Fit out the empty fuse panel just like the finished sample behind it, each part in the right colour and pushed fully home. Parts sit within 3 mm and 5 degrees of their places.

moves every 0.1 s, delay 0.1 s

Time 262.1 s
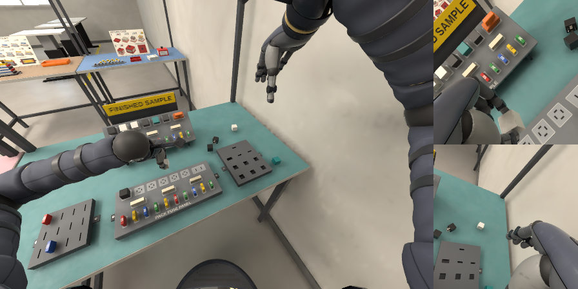C545 R532539341500600500501500600096t515488623i521606624m504606625r487607622l472604602e600533303 L452607334500600500519500402012t515472624i515434625m507455563r490457556l478458551e382574283 E500545

B500500560
L501499500 B500500552
B500500542
L502499500 B500500531
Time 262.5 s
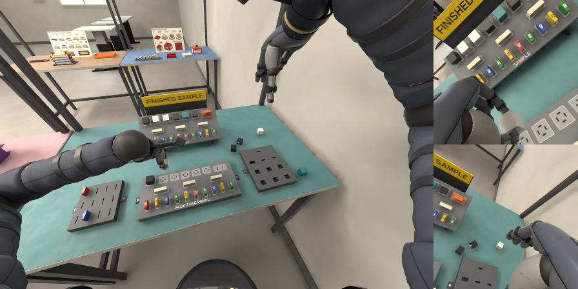C545 R532539341500600500501500600096t515488623i521606624m504606625r487607622l472604602e600533303 L452607334500600500519500402012t515472624i515434625m507455563r490457556l478458551e382574283 E500545

R502500499 B500500519
hold
L502500500
R502500500
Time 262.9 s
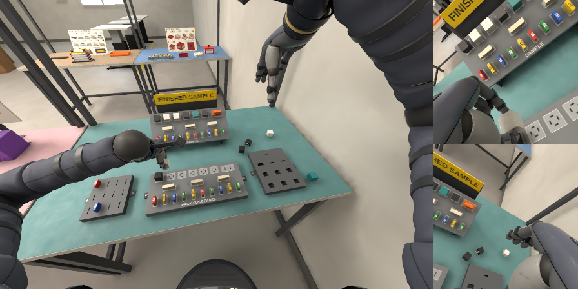C545 R532539341500600500501500600096t515488623i521606624m504606625r487607622l472604602e600533303 L453607334500600500519500402012t515472624i515434625m507455563r490457556l478458551e382574284 E500545

L500500500
hold
hold
L500505500
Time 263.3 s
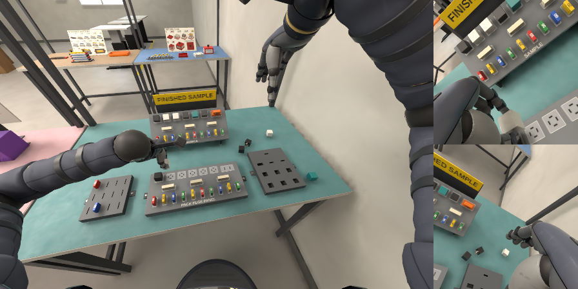C545 R532539341500600500501500600096t515488623i521606624m504606625r487607622l472604602e600533303 L453607334500600500519500402012t515472624i515434625m507455563r490457556l478458551e382574284 E500545

L501511500
L501518500500500501500
L501523500
L501523500500500501500
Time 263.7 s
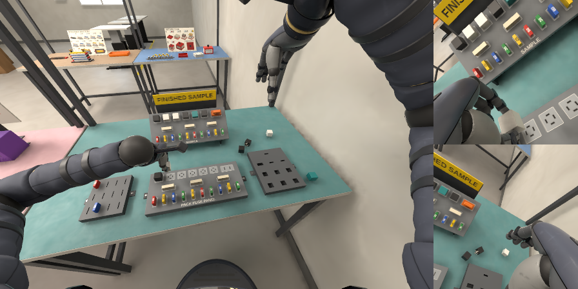C545 R532539341500600500501500600096t515488623i521606624m504606625r487607622l472604602e600533303 L453614334499600500519500402012t515472624i515434625m507455563r490457556l478458551e383578283 E500545

L500520500
L500515500
L500509500
L501504500
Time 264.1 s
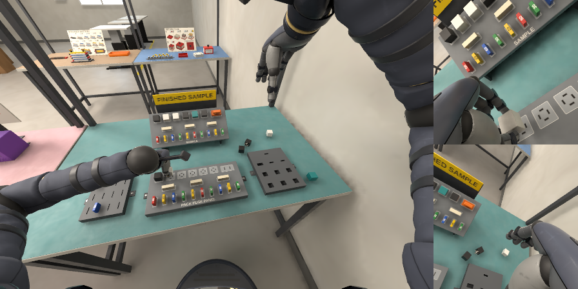C545 R532539341500600500501500600096t515488623i521606624m504606625r487607622l472604602e600533303 L453621334498600500519500402012t515472624i515434625m507455563r490457556l478458551e383581281 E500545

hold
hold
hold
L499503499500500501500
L498505499
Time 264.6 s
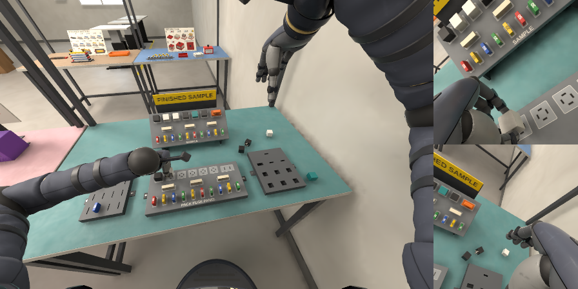C545 R532539341500600500501500600096t515488623i521606624m504606625r487607622l472604602e600533303 L453622334498600500519500402012t515472624i515434625m507455563r490457556l478458551e383581281 E500545

L499504499
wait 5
L500500500
L500501500
L500502500
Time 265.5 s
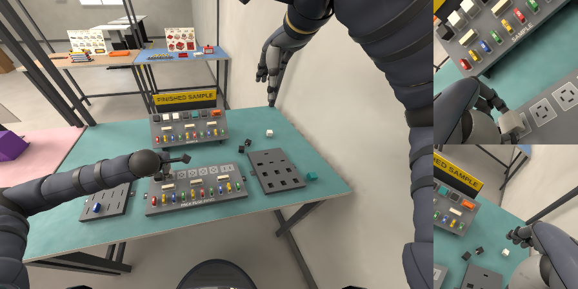C545 R532539341500600500501500600096t515488623i521606624m504606625r487607622l472604602e600533303 L453623334498600500519501402012t515472624i515434625m507455563r490457556l478458551e383581281 E500545

hold
L500502500
L500502500
hold
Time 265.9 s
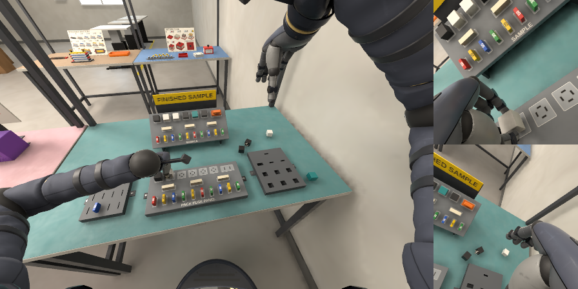C545 R532539341500600500501500600096t515488623i521606624m504606625r487607622l472604602e600533303 L453624334498600500519501402012t515472624i515434625m507455563r490457556l478458551e383582281 E500545

hold
L500503500t502480494i503520493r500500501l500501501
L500504500t503471489i505528488
L500505500i505529488
L500506500t503470488r500500499
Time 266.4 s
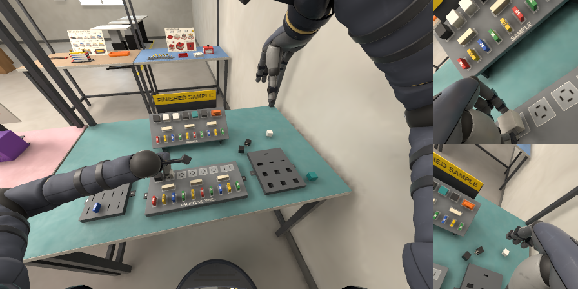C545 R532539341500600500501500600096t515488623i521606624m504606625r487607622l472604602e600533303 L453624334498600500519501402011t515472624i515435625m507455563r490457557l478459551e383582281 E500545

L500506500l501499499
L499506500
L499506500
hold
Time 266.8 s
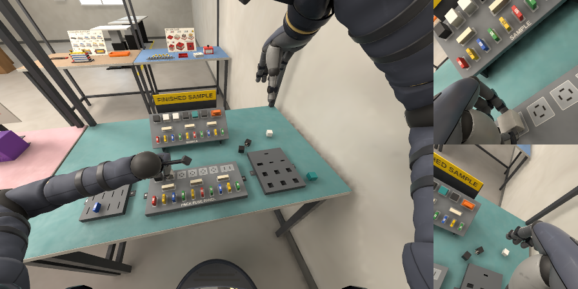C545 R532539341500600500501500600096t515488623i521606624m504606625r487607622l472604602e600533303 L453625334498600501519501402011t515471624i515435625m507455563r490457556l478458551e383582281 E500545

hold
L499507500
L499508500
L499509500
L499510500
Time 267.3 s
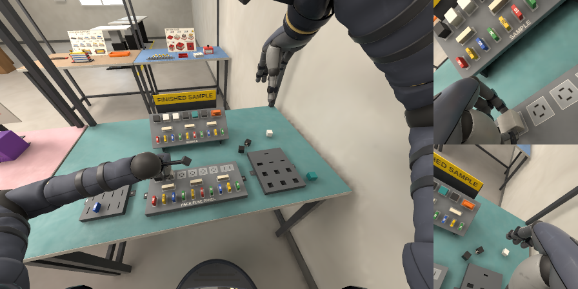C545 R532539341500600500501500600096t515488623i521606624m504606625r487607622l472604602e600533303 L453626334498600501519501402011t515471624i515435625m507455563r490457556l478458551e383583281 E500545

L500509500
L499509500
L499511500
L499512500
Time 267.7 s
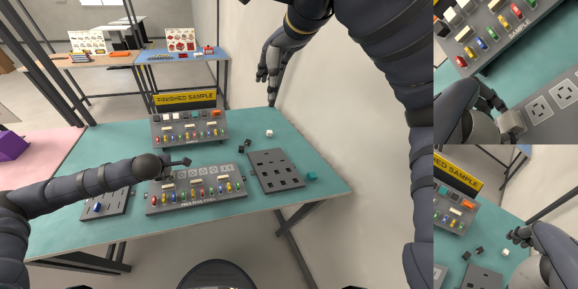C545 R532539341500600500501500600096t515488623i521606624m504606625r487607622l472604602e600533304 L453626334498600501519502402011t515471624i515435625m507455563r490457556l478458551e383583281 E500545

L499513500
L499514500
L499515500
hold
L499514500498500500500
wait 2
L499515500
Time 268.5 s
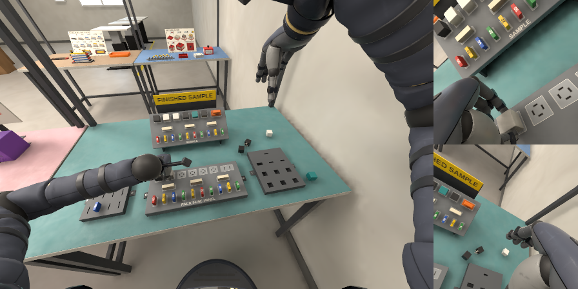C545 R532539341500600500501500600096t515488623i521606624m504606625r487607622l472604602e600533304 L453627335498600502519502402011t514471623i515435625m507455563r490457556l478458551e383583281 E500545

L499516500
L499517500
L499518500
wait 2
L499514500e500500500
L499511500
L499508500
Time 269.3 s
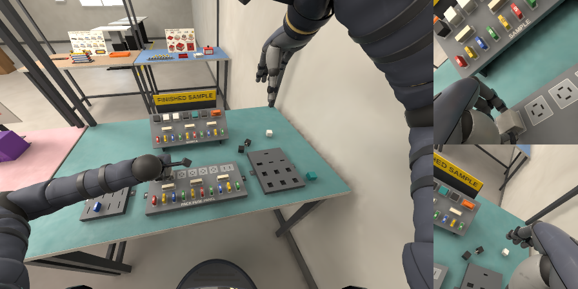C545 R532539341500600500501500600096t515488623i521606624m504606625r487607622l472604602e600533304 L453627335498600502519502402011t514471623i515435625m507455563r490457556l478458551e383583281 E500545

L499505500
L500503500
L500500500
L500497500
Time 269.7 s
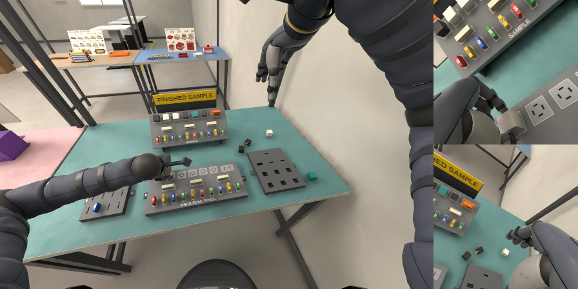C545 R532539341500600500501500600096t515488623i521606624m504606625r487607622l472604602e600533303 L453626334498600501519501402011t515471624i515435625m507455563r490457556l478458551e383582281 E500545

L500495500
L500495500
hold
hold
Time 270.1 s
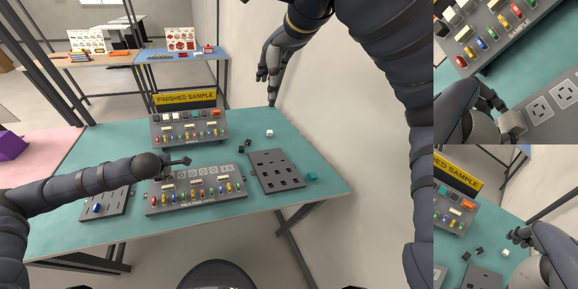C545 R532539341500600500501500600096t515488623i521606624m504606625r487607622l472604602e600533303 L453626334498600500519500402011t515471624i515435625m507455563r490457556l478458551e383582280 E500545

L500497500
L500499500
L500500499
L500502499
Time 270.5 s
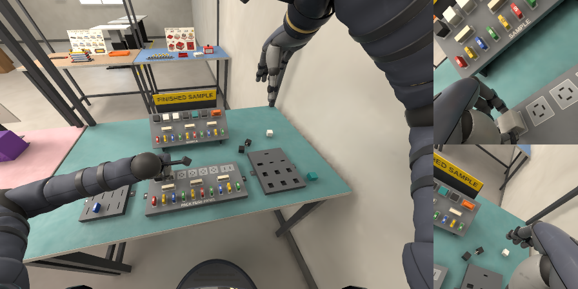C545 R532539341500600500501500600096t515488623i521606624m504606625r487607622l472604602e600533303 L453626334498600500519501402011t515471624i515435625m507455563r490457556l478458551e383582280 E500545

L500503500
L500504500
L500506499
L500507499
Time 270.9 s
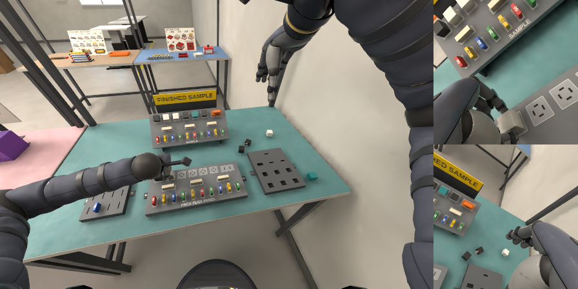C545 R532539341500600500501500600096t515488623i521606624m504606625r487607622l472604602e600533303 L453626334498600501519501402011t515471624i515435625m507455563r490457556l478458551e383583281 E500545

L500509500
L500510500
L500511500
L500512500
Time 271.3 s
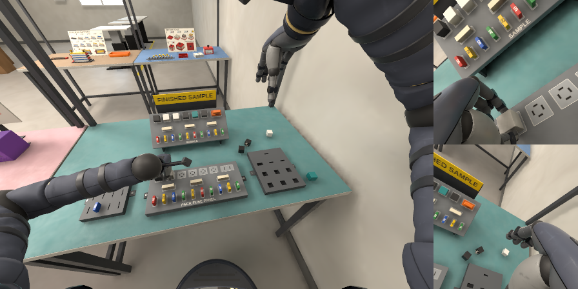C545 R532539341500600500501500600096t515488623i521606624m504606625r487607622l472604602e600533304 L453627335498600501519502402011t514471624i515435625m507455563r490457556l478458551e383583281 E500545

L500514500
L500515500
hold
hold
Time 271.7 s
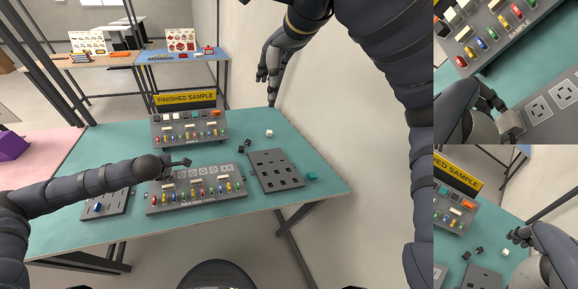C545 R532539341500600500501500600096t515488623i521606624m504606625r487607622l472604602e600533304 L453627335498600502519502402011t514472623i515436625m507455563r490457556l478458551e383583281 E500545

hold
L499511500
L499507500
L500503500
L500500500
L500499500
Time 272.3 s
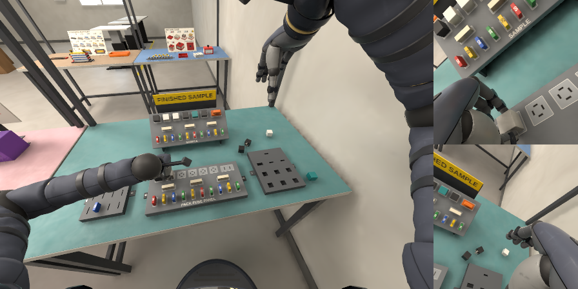C545 R532539341500600500501500600096t515488623i521606624m504606625r487607622l472604602e600533303 L453626334498600501519501402011t514472624i515436625m507455563r490457556l478458551e383583281 E500545

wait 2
Lt502484496i503515496
Lt500501500i500501500
Lt500501500i500499500
Lt500502500i500498500
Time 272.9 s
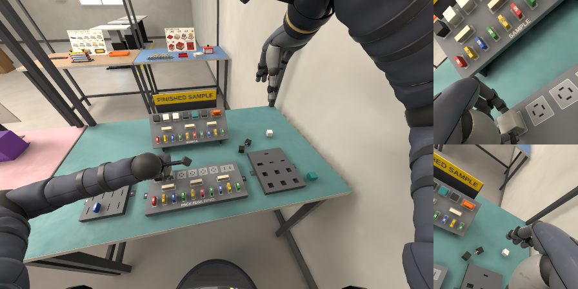C545 R532539341500600500501500600096t515488623i521606624m504606625r487607622l472604602e600533303 L453626334498600500519501402014t515474624i515434625m507455563r490457556l478458551e383583280 E500545

Lt500503500i500497500
Lt500508500i500492500m500501503r500501502l500501501
Li499492500m500500506r500503503l501502505
Li500495500m500500506r500502506l500501504
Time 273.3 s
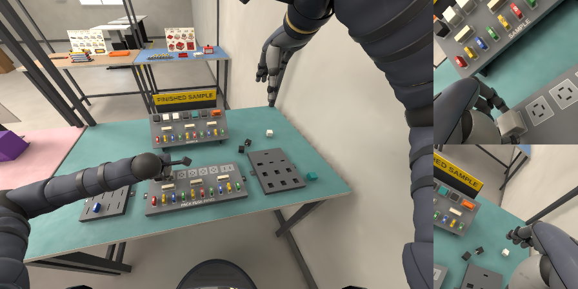C545 R532539341500600500501500600096t515488623i521606624m504606625r487607622l472604602e600533303 L453626334498600500519501402022t514479624i515428625m507456565r490458557l478459551e383583280 E500545

Lt501501500m500500506r500501504l501502504
Lm499501505l500501504
Lm499501504r500499504l500501504
hold
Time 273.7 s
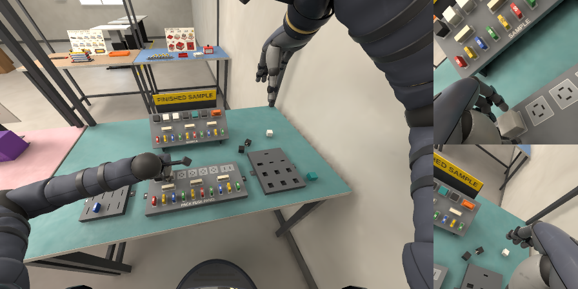C545 R532539341500600500501500600096t515488623i521606624m504606625r487607622l472604602e600533303 L453626334498600500519501402026t515482624i515425625m506456572r490459562l479461557e383583280 E500545

Lr500500502l500500502
Lm500500501r500500502
Lr500501501
L500496500
L500488500
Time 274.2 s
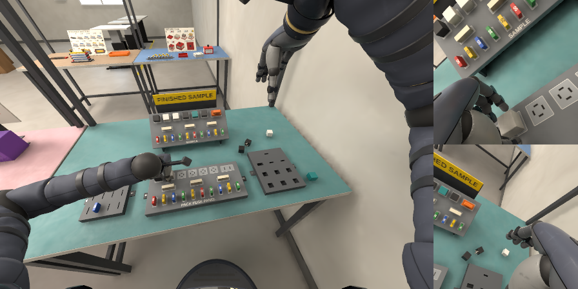C545 R532539341500600500501500600096t515488623i521606624m504606625r487607622l472604602e600533303 L453626334498600500519500402025t515481624i515425625m506457574r490459566l479461560e383582281 E500545

L499478500500501502500
L498470499499504507500e502484511
L497468499498507510500e504481514
L496471500498507510500
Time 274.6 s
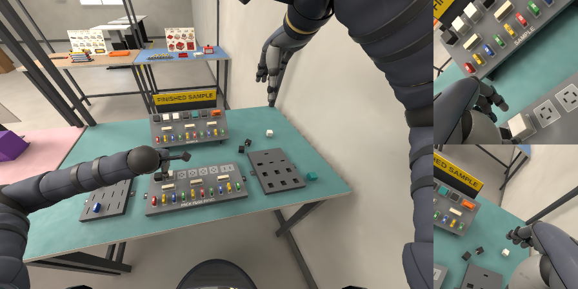C545 R532539341500600500501500600096t515488623i521606624m504606625r487607622l472604602e600533303 L452616334491600500515501401025t515481624i515425625m506457574r490460566l479461560e384577285 E500545

L496478500498506509500
L497484500499504507500
L499490500500502504500
hold
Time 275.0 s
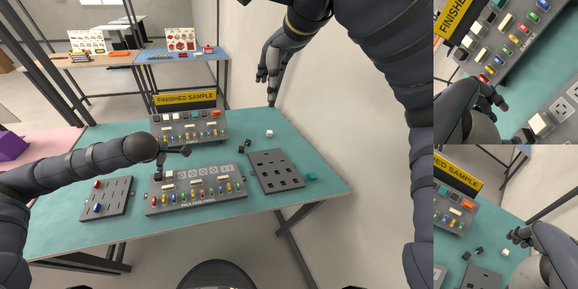C545 R532539341500600500501500600096t515488623i521606624m504606625r487607622l472604602e600533303 L450607334480598499507500400025t515481624i515425625m506457574r490460566l479461560e385573288 E500545

hold
hold
Rm500499500
Ri498500500m500485500r500492501l500499501
Ri496500500m500453485r500462496l502480507
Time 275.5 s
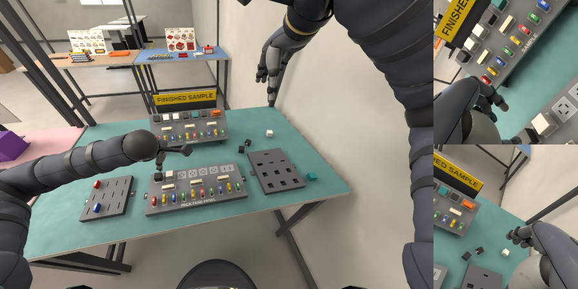C545 R532539341500600500501500600096t515488623i521606624m504602625r487605622l472604602e600533303 L450607334479598499507500400025t515481624i515425625m506457574r490460566l479461560e385573288 E500545

Ri495500500m501445465r502437471l505448498
Rm502458453r502446450l507437471
Ri498500500m502482464r502473451l505458452
Rr501495473l502486464
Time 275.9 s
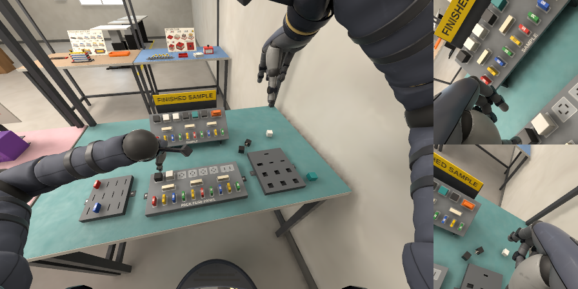C545 R532539341500600500501500600072t515488623i516604624m506545580r490540576l479538578e600533303 L450607334479598499507500400025t515481624i515425625m506457574r490460566l479461560e385573288 E500545

Rl500501482
Rr500501497l500501496
Rr500500498l500501497
R498501499499500501500r500500499l501500498
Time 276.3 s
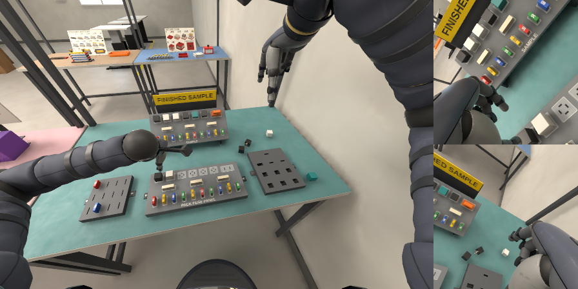C545 R532539341500600500501500600072t515488623i516605624m506543575r490540567l478539561e600533303 L450607334479598499507500400025t515481624i515425625m506457574r490460566l479461560e385573288 E500545

R495504499498500504500
R491506498496499506500
R488508496494499508500e501504500
R484509495492500511500e502503499
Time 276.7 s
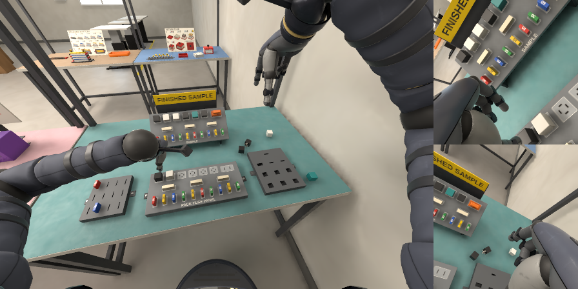C545 R528542339492600494499506600072t515488623i516606624m506543575r490540566l479539560e600534303 L450607334479598499507500400025t515481624i515425625m506457574r490460566l479461560e385573288 E500545

R482510493489501514500e502506500
R478510490487501516500e502509501
R475510488485501519500e502511502 L500500500
R473508486482502521500e502512502
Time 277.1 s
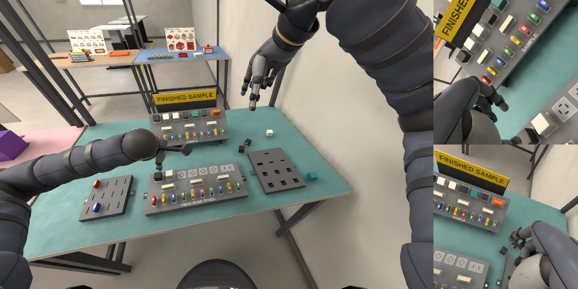C545 R518545335469592476497524597072t515488623i515606624m506543575r490540566l479539560e601538304 L450606334479598499507500400025t515481624i515425625m506457574r490460566l479461560e385573288 E500545

R472506484478504522500e502512501
R471502483474506524500e502514501
R470495483470508525500e502515501
R471489483467509526500e502516501
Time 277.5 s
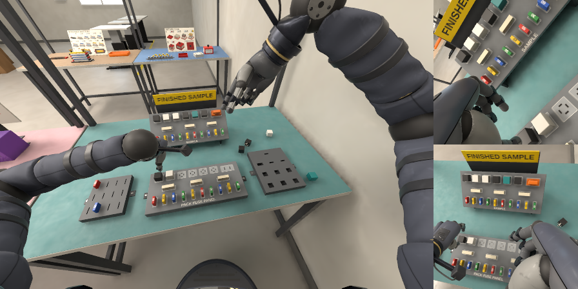C545 R504545326438561451491557582072t515488623i515606624m506543575r490540566l479539560e601543304 L450607334479598499507501400025t515481624i515425625m506457574r490460566l479461560e385573288 E500545

R474484486463510526500e503517500
R478477491458512526500e504518499
R482473498453513525500e503520499 Le499500500
R487469507449513524500e503520499
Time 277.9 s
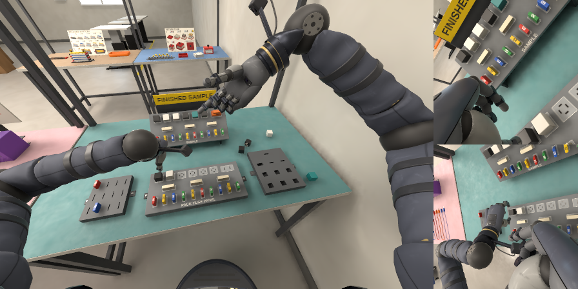C545 R493533322416499445473588539072t515488623i515606624m506543575r490540566l479539560e602551304 L450607334479598499507501400025t515481624i515425625m506457574r490460566l479461560e385573288 E500545

R492468517446513523500e503521498
R499469528442513523500e504521497
R506474539438512522500e504522496
R512482549435510521500e503522496
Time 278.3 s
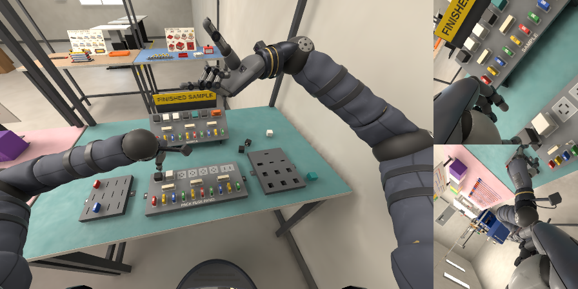C545 R492517336420440491445578470072t515488623i515606624m506543575r490540566l479539560e604559303 L450606334479598499507500400025t515481624i515425625m506457574r490460566l479461560e385573288 E500545

R517493557434509521500e503522495
R522507563432507521500e503523494
R525520566432506521500e503522494
R527531567434507522500e502519495
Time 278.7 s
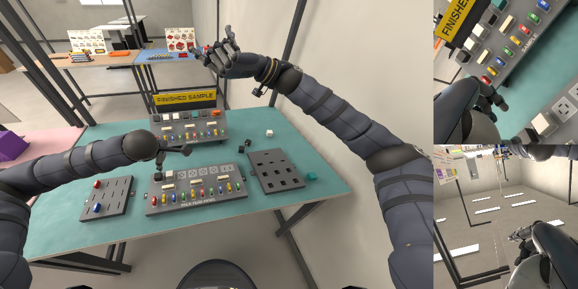C545 R502520365442447562426502433072t515488623i515606624m506543575r490540566l479539560e605568301 L450606334479598499507501400025t515481624i515425625m506457574r490460566l479461560e385573288 E500545

R527542566437508522500e500516496
R526550563441510519500
R524556558445513516500
R522560550449514512500
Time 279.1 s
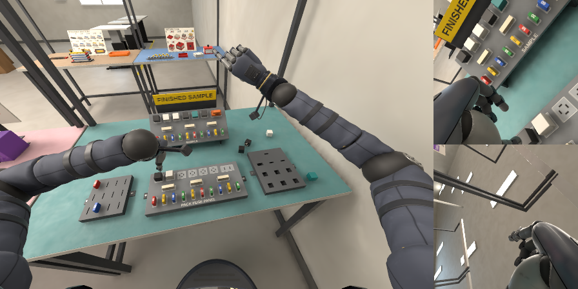C545 R512539390459498591428440467072t515488623i515606624m506543575r490540566l479539560e605572300 L450606334479598499507501400025t515481624i515425625m506457574r490460566l479461560e385573288 E500545

R520565540452514508500e494501504
R518566528455513506500e493501505
R513567514456510504500e492501505
R511562503457508503500e492499505
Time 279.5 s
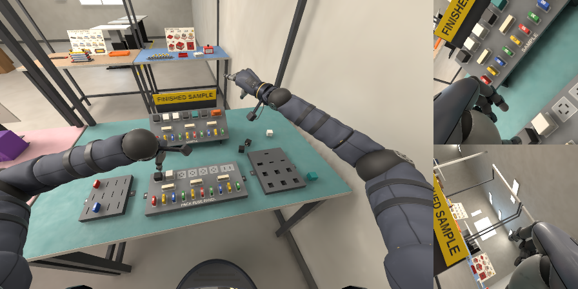C545 R521574405474563573437431536072t515488623i515606624m506543575r490540566l479539560e601572302 L450606334479598499507501400025t515481624i515425625m506457574r490460566l479461560e385573288 E500545

R508558492459506502500
R506551485462504501500
R507543480466502500500
R511535477470499497500
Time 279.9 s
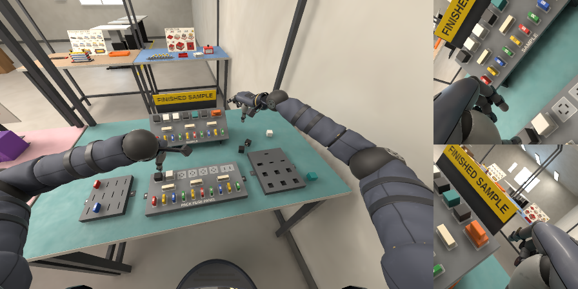C545 R525598398475592529441462572072t515488623i515606624m506543575r490540566l479539560e599572304 L450607334479598499507500400025t515481624i515425625m506457574r490460566l479461560e385573288 E500545

R518527477476495493500e501490502
R526517480483492490500e505485500
R530509485491490489500e508486498
R529504490496490490500e508489497
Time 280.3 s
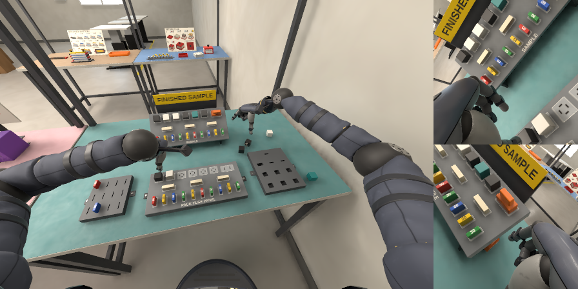C545 R535607388486599502431489572072t515488623i515606624m506543575r490540566l479539560e601567304 L450607334479598499507500400025t515481624i515425625m506457574r490460566l479461560e385573288 E500545

R526501494499491492500e506491499
R522499496500492493500e505492498
R517498496500493494500e504494498
R514499497500494496500e503495499
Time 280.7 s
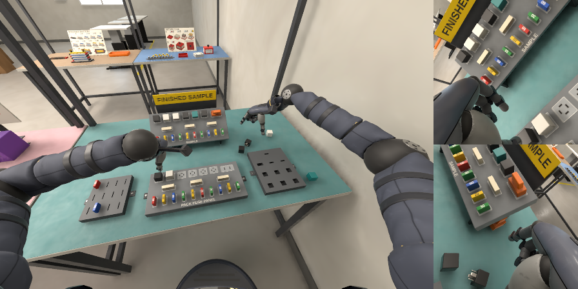C545 R544607386496600500423497563072t515488623i515606624m506543575r490540566l479539560e603565303 L450607334479598499507501400025t515481624i515425625m506457574r490460566l479461560e385573288 E500545

R511500498500496497500
R507499499500498498500
hold
hold
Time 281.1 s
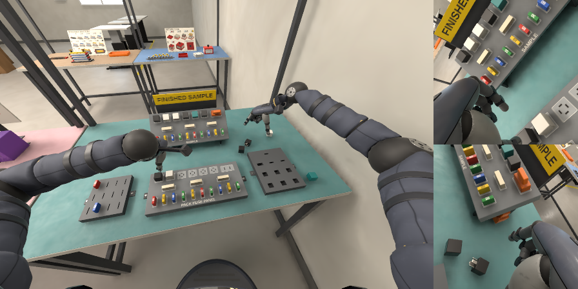C545 R549607385500600500420500559072t515488623i515606624m506543575r490540566l479539560e604563302 L450607334479598499507501400025t515481624i515425625m506457574r490460566l479461560e385573288 E500545

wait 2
R499504501t500504501i500496501
R498509502500499500500t500512501i500489501
R496515503t500511501i500489501
R494519504501498500500t500513500i500486500
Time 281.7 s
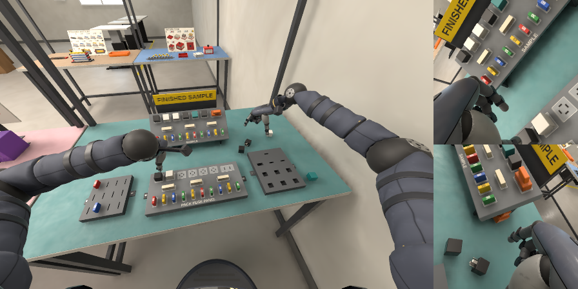C545 R548609386500600500419500559060t515496624i516597625m506543575r490540566l479539560e603565303 L450607334479598499507501400025t515481624i515425625m506457574r490460566l479461560e385573288 E500545

R493521504t500512500i500487500
R493521504500499500500t500513500i500487500
R495520504500499500500t500513500i500489500
R495521504500498500500t500508500i500492500m500500499r500501499l500500499
